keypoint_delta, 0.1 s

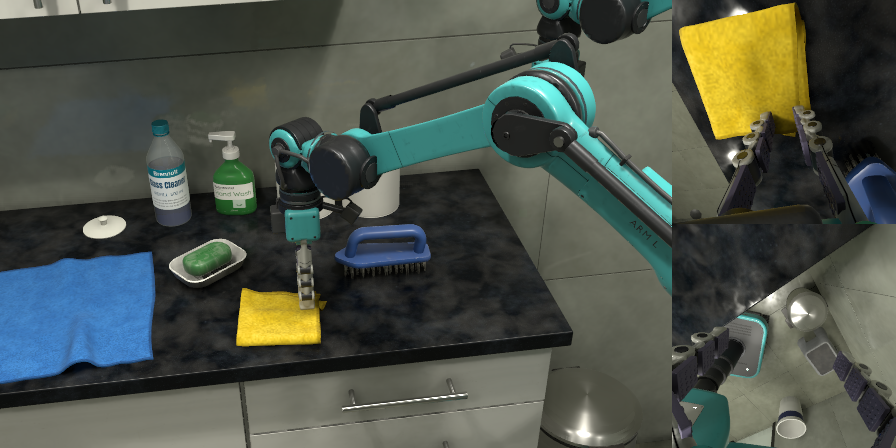R 350 675 1318, 0 100 0, 61 0 79, 116. L -70 818 1083, 1 99 -12, -10 12 99, 25. Camera 845, -1 54 84, 100 3 0

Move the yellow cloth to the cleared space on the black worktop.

R499500500501501500501500501 L499505499501498488500500508
